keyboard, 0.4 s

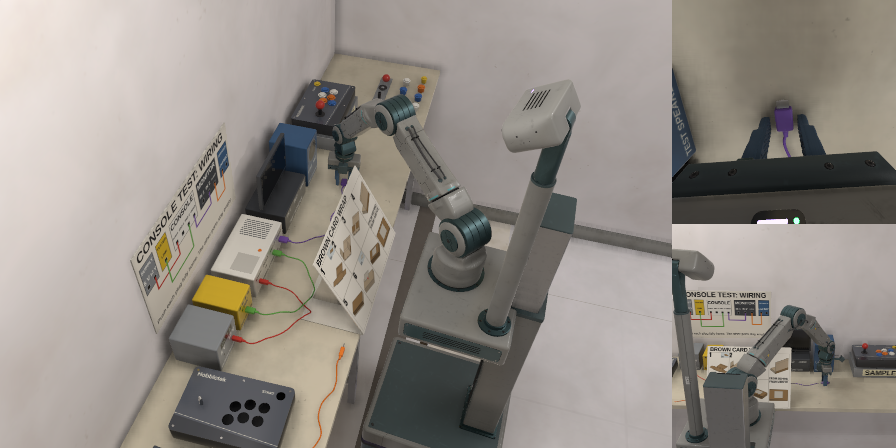R 48 1491 1641, 0 100 0, 99 0 -15, 33. Base. Camera 1505, 1 72 69, 100 -1 0

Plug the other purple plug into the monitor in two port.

> w1 x7
